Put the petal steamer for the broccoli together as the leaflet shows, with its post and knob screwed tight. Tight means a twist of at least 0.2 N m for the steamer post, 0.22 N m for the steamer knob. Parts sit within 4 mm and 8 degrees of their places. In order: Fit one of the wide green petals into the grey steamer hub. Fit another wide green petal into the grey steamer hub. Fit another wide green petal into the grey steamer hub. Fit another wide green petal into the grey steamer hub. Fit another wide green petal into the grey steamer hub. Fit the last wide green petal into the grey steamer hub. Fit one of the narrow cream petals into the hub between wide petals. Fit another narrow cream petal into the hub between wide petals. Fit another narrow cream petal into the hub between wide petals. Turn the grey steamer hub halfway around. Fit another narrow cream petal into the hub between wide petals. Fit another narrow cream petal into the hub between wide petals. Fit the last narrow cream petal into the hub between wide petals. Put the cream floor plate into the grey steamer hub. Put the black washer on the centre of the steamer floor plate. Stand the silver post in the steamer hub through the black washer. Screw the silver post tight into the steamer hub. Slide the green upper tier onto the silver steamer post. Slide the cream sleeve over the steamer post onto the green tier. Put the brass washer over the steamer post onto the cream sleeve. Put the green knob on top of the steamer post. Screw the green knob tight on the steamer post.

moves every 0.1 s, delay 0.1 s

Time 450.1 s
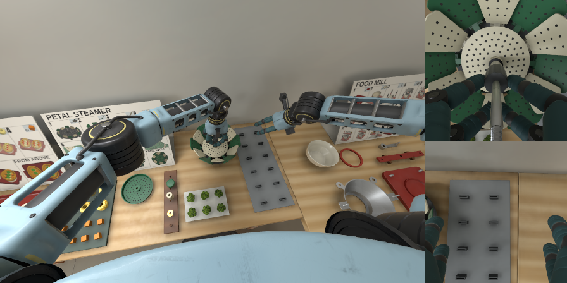C557 R560638354492591542598500519112t518434631i519565631m481565632r481435631e614555283 L502650345500600499599500510021t519518631i519481632m481494630r481506630e450576292 E491557

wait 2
Lt500496499i500509497m500506498r500494498
Lt500498499i500504499m500502499r500498499
Lt500501500i500499500m500499500r500501500
Lt500503500i500497500m500497500r500503500
Lt500503500i500496500m500497500r500503500
hold
L499499498t500499500i500499500m500494500r500506500
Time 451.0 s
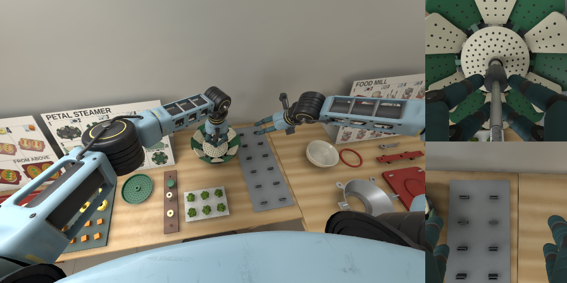C557 R560638354492591542598500519112t518434631i519565631m481565632r481435631e614555283 L502650345501600499600500508026t519521631i519479632m481492631r481509631e450576292 E491557

Lt500497500i500503499m500491500r500509500
Lm500491500
hold
Li500502500
hold
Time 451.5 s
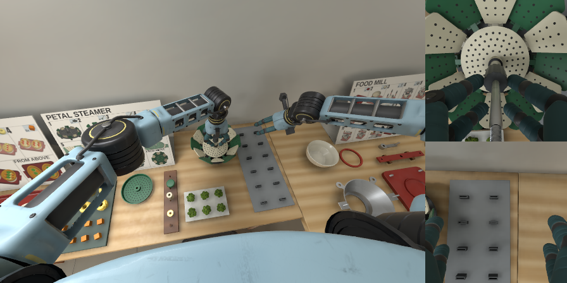C557 R560638354492591542598500519112t518434631i519565631m481565632r481435631e614555283 L502650345501600499600500508024t519519631i519479631m481482631r481518631e450576292 E491557

Li500502500
hold
hold
Li500502499
Li500503499
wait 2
Lt500498500m500501500r500499500
Lt500493498i500510497m500509497r500492497
Lt500489496i500517494m500516494r500484494
Lt500487495i500521492m500518493r500482493
Lr500487495
Lt500487496i500521492m500508497r500492497
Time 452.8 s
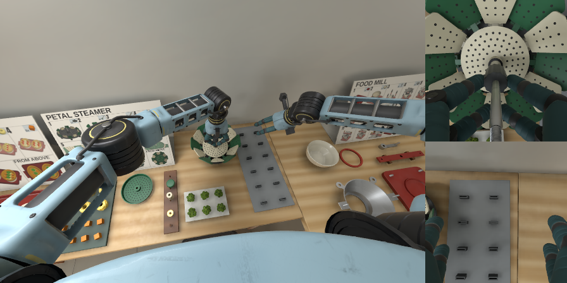C557 R560638354492591542598500519112t518434631i519565631m481565632r481435631e614555283 L502650345501600499600500508020t519517631i519481631m481494627r481506626e450576292 E491557

Lt500487495
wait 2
L499499498501503500500
L497500498501511500500
L496500498501519500500
L495500499500524500500
L495501499500525500500
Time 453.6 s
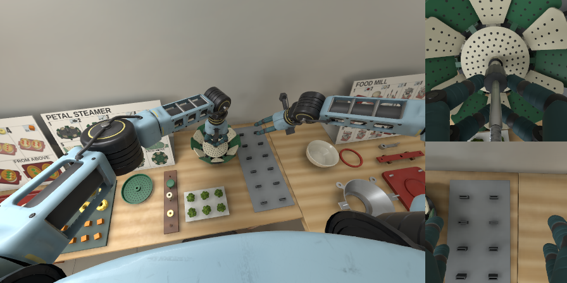C557 R560638354492591542598500519112t518434631i519565631m481565632r481435631e614555283 L502650345500600500600500498019t519517631i519481631m481494627r481506627e449576292 E491557

L495501499500526500500
L495501500500526500500
L495500500500526500500
L495500500500526500500
L495500501500526499500
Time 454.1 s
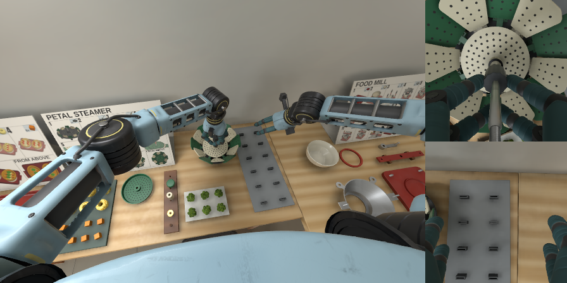C557 R560638354492591542598500519112t518434631i519565631m481565632r481435631e614555283 L500650346500600500593500463019t519517630i519481631m481494627r481506627e448576292 E491557

L495500501500526499500
L495500501500526500500
L495500501500526500500
L496500502500526500500
L496500502500526500500
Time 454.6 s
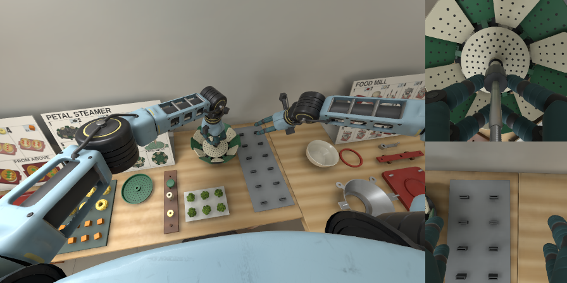C557 R560638354492591542598500519112t518434631i519565631m481565632r481435631e614555283 L499650347500600500571500429019t519517630i519481631m481494627r481506627e447575293 E491557

L496500502500526500500
L496500502500526500500
L497501503500526500500
L497500503500526500500
L497500503500526500500
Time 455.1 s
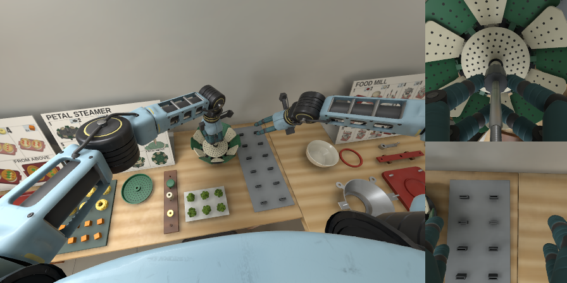C557 R560638354492591542598500519112t518434631i519565631m481565632r481435631e614555283 L498650348500600500543500410019t519517630i519482631m481494627r481506627e448575293 E491557

L497500503500526500500
L498500503500526500500
L498500503500526500500
L499500503500526500500
L499500503500526500500
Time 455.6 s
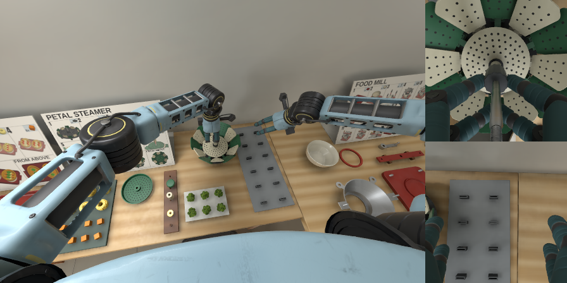C557 R560638354492591542598500519112t518434631i519565631m481565632r481435631e614555283 L497650350500600500508500400019t519517630i519482631m481494627r481506627e450575293 E491557

L499500503500526500500
L500500503500526500500
L500501502500526500500
L500500502501526500500
L501500502501526500500
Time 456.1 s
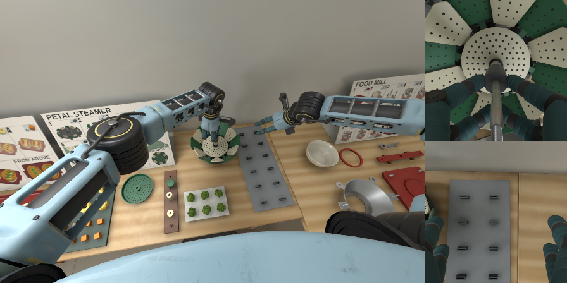C557 R560638354492591542598500519112t518434631i519565631m481565632r481435631e614555283 L497650351500600499471499404019t519517630i519482631m481494627r481506627e454574292 E491557

L500500501501520500500
L500500500500512500500
hold
L499500498500502500500
L499500498
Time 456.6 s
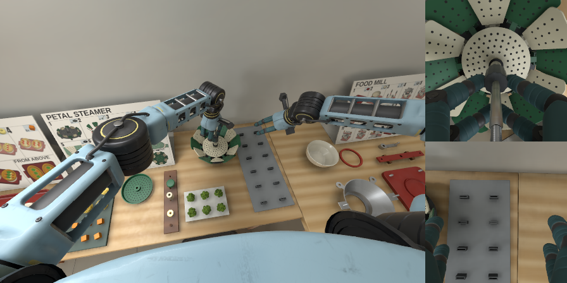C557 R560638354492591542598500519112t518434631i519565631m481565632r481435631e614555283 L498650352500600500448500415019t519517630i519482631m481494627r481506627e456574291 E491557

hold
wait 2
L498500497
L497500497
L496500497
L495500496
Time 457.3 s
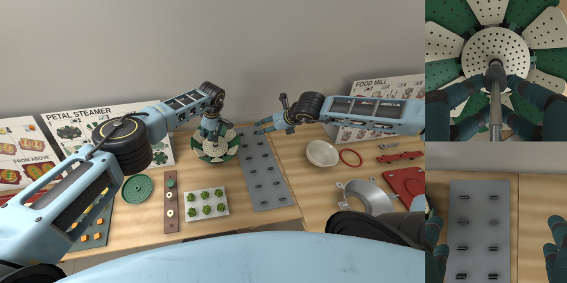C557 R560638354492591542598500519112t518434631i519565631m481565632r481435631e614555283 L498650352500600500447500415019t519517630i519482631m481494627r481506627e455574292 E491557

L494500494t500488496i500521491
L493500493
L493500493
L492500494
L492500495
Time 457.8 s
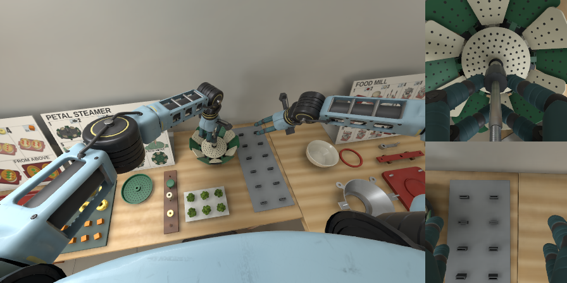C557 R560638354492591542598500519112t518434631i519565631m481565632r481435631e614555283 L496650351500600500447500415019t519517630i519482631m481494627r481506627e449574293 E491557

L491500495
L491500495
L491500494
L491500494
L491499494
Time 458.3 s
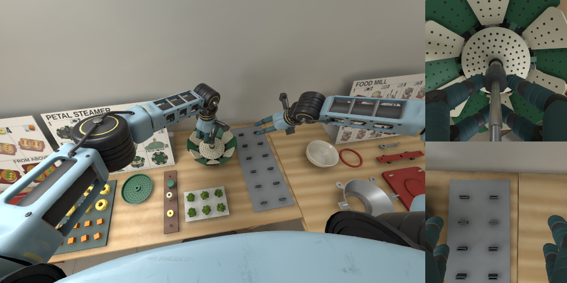C557 R560638354492591542598500519112t518434631i519565631m481565632r481435631e614555283 L493650350500600500447500415019t519517630i519482631m481494627r481506627e445574293 E491557

L492500494
L492500495
L493499494
L492499495
L492500494
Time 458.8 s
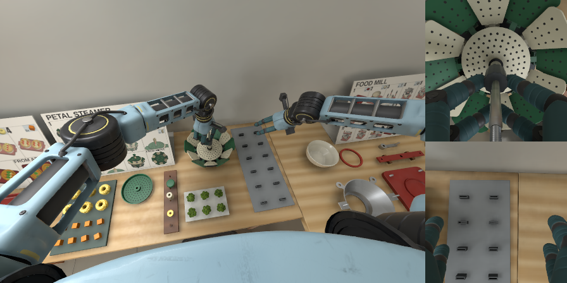C557 R560638354492591542598500519112t518434631i519565631m481565632r481435631e614555283 L490650348500600500447500415019t519517630i519482631m481494627r481506627e440574293 E491557

L492500495
L493500494
L493500494
L493500494
L493500495
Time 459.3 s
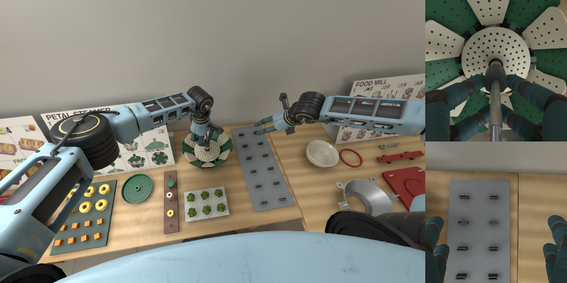C557 R560638354492591542598500519112t518434631i519565631m481565632r481435631e614555283 L488650346500600500447500415019t519517630i519482631m481494627r481506627e436574293 E491557

L494500495
L494500496
L495500496
L496500497i501522490
L497500497
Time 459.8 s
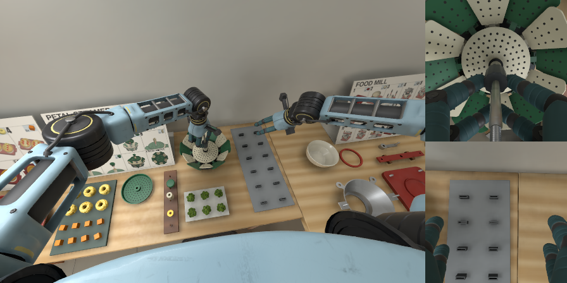C557 R560638354492591542598500519112t518434631i519565631m481565632r481435631e614555283 L486650345500600500447500415019t519517630i519482631m481494627r481506627e433574293 E491557

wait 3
Lt500493498i501513495m500504498r500496498
Lt500499500i500502500m500501500r500499500
Lt500502500i500498500m500498500r500502500
Lt500504500i500497500m500496500r500504500
Lt500508500i500493500m500488501r500512501
Lt500510500i500490499m500484502r500516502
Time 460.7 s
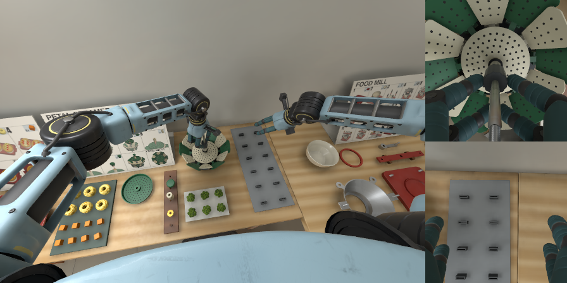C557 R560638354492591542598500519112t518434631i519565631m481565632r481435631e614555283 L486651345500600500447500415024t519519631i519479631m481492627r481508627e433574293 E491557

L499499498t500507500i500493500m500484503r500516503
Li500497500r500512503
Lm500493502
Lr500504501
hold
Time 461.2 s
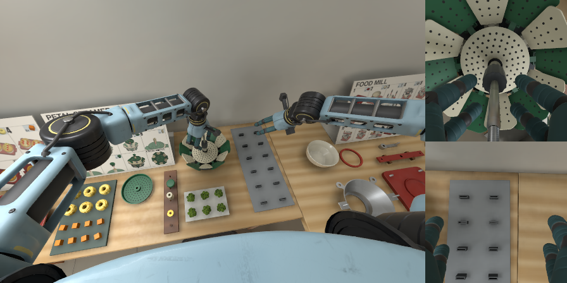C557 R560638354492591542598500519112t518434631i519565631m481565632r481435631e614555283 L486651344500600500447500415041t519528631i519472631m481473631r481527631e433574293 E491557

hold
L499499498500497500500m500499500r500501500
L498499497500489500500
L497499496500479500500
L497499493500466500500
L498499491500457500500
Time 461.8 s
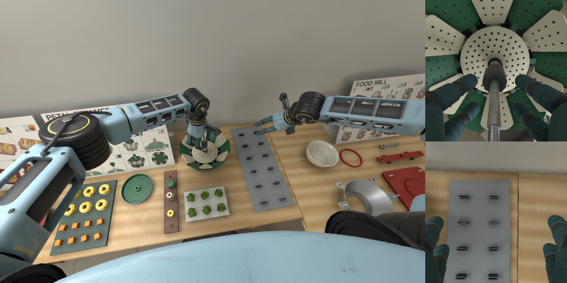C557 R560638354492591542598500519112t518434631i519565631m481565632r481435631e614555283 L485650344500600500456500410041t519528631i519472631m481472631r481528631e432574293 E491557

L498499490500451500500
L499500490500449500500
L500500491500449500500
L501500491500449500500
L503499491500449500500
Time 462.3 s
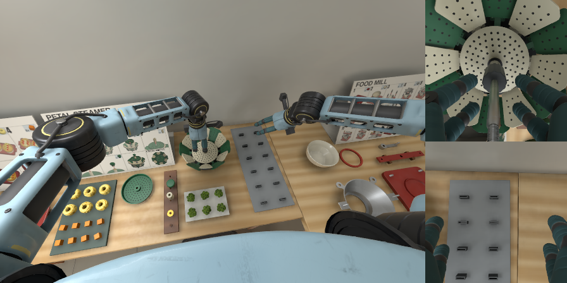C557 R560638354492591542598500519112t518434631i519565631m481565632r481435631e614555283 L485651341500600500527500404041t519528631i519472631m481472631r481528631e429575292 E491557

L504499491500448500500
L505499492500448500500
L506499493500448500500
L506499494500448500500
L507499494500448500500
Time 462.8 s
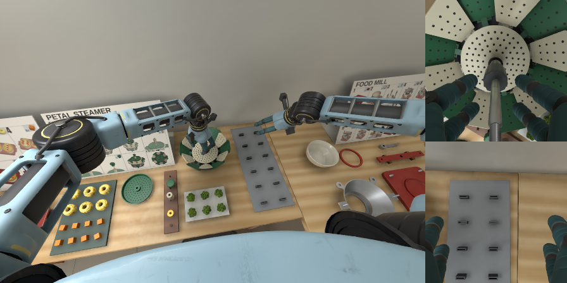C557 R560638354492591542598500519112t518434631i519565631m481565632r481435631e614555283 L487650338500600500580500440041t519528631i519472631m481472631r481528631e429576292 E491557

L507499496500449500500
L508499498500449500500
L508499499500449500500
L508500500500448500500
L507500501500448500500
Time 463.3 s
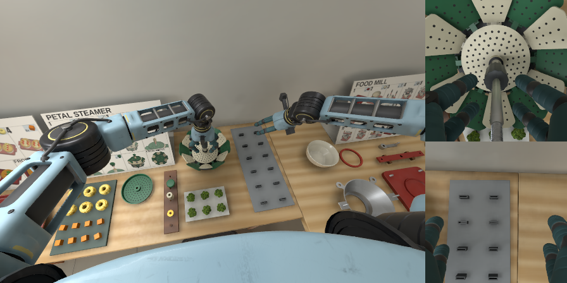C557 R560638354492591542598500519112t518434631i519565631m481565632r481435631e614555283 L491650337500600499600500509041t519528631i519472631m481472631r481528631e431578292 E491557

L507500503500448500500
L506499504500449500500
L505500504500449500500
L504499505500449500500
L503499506500448500500
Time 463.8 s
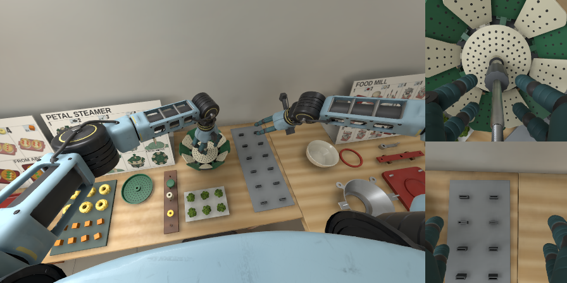C557 R560638354492591542598500519112t518434631i519565631m481565632r481435631e614555283 L493650339500600499568500573041t519528631i519472631m481472631r481528631e435579291 E491557

L501499506500448500500
L501499507500448500500
L500499507500449500500
L499500507500449501500
L498500506500449501500
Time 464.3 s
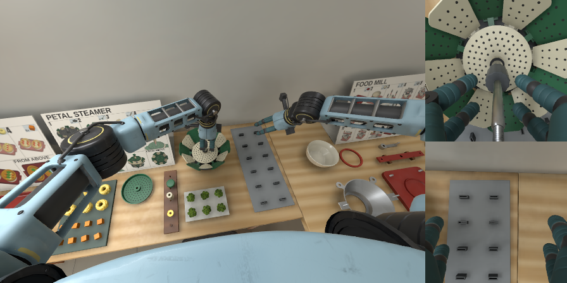C557 R560638354492591542598500519112t518434631i519565631m481565632r481435631e614555283 L494650342501600499495501600041t519528631i519472631m481472631r481528631e439581291 E491557

L497500506500448500500
L495500506500448500500
L494500506500448500500
L493499505500449500500
L493499504500449500500
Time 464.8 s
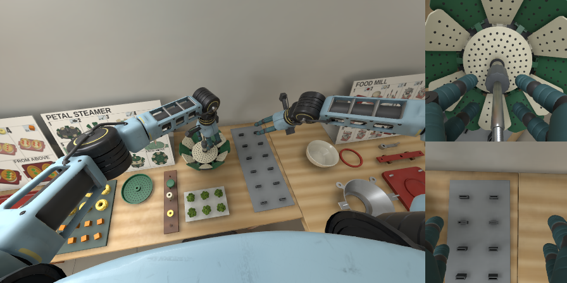C557 R560638354492591542598500519112t518434631i519565631m481565632r481435631e614555283 L493651345501600499429501571041t519528631i519472631m481472631r481528631e441581291 E491557

L492499503500449500500
L491499501500448501500
L491499500500448501500
L491499499500451500500
L491499498500459500500
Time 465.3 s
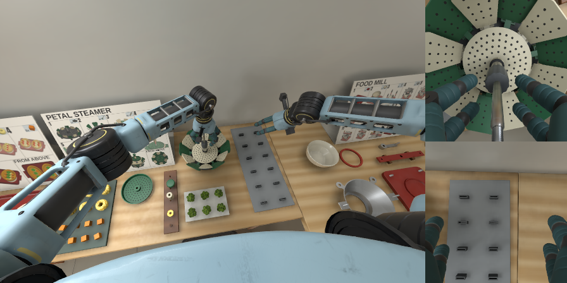C557 R560638354492591542598500519112t518434631i519565631m481565632r481435631e614555283 L491650347500600499401500513041t519528631i519472631m481472631r481528631e440582290 E491557

L493499498500470500500
L496499498500482500500
hold
hold
hold
